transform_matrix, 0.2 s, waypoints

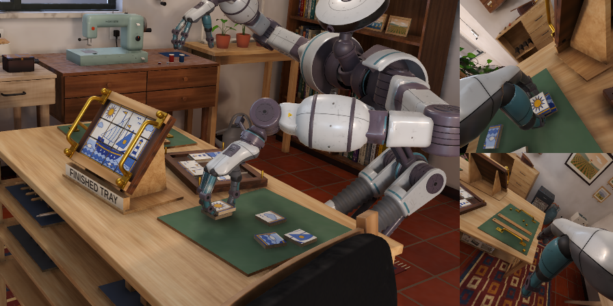R 560 -430 294, 0 0 -100, 98 21 0, 119, tips 21 -14 152, 30 130 154, 6 130 155. L 773 462 43, 1 1 -100, -94 -33 -1, 54, tips 21 -21 153, 30 -95 155, 5 -96 154. Base. Camera 1341 1846 693, -37 -87 -32, -93 36 8
right matrix: -0.205 0.979 -0.001 0.560 0.979 0.205 -0.004 -0.430 -0.004 -0.001 -1.000 0.294; gripper: 0.119; thumb: 0.021 -0.014 0.152; index: 0.030 0.130 0.154; middle: 0.006 0.130 0.155
left matrix: 0.333 -0.943 0.007 0.773 -0.943 -0.333 0.005 0.462 -0.002 -0.009 -1.000 0.043; gripper: 0.054; thumb: 0.021 -0.021 0.153; index: 0.030 -0.095 0.155; middle: 0.005 -0.096 0.154
base: 0.000 0.000 0.000

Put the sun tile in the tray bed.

right matrix: -0.205 0.979 0.000 0.560 0.979 0.205 -0.004 -0.430 -0.004 -0.001 -1.000 0.294; thumb: 0.021 -0.013 0.152
left matrix: 0.334 -0.943 0.008 0.772 -0.943 -0.334 0.006 0.461 -0.003 -0.009 -1.000 0.054; gripper: 0.040; thumb: 0.021 -0.026 0.153; index: 0.030 -0.091 0.155; middle: 0.006 -0.094 0.154
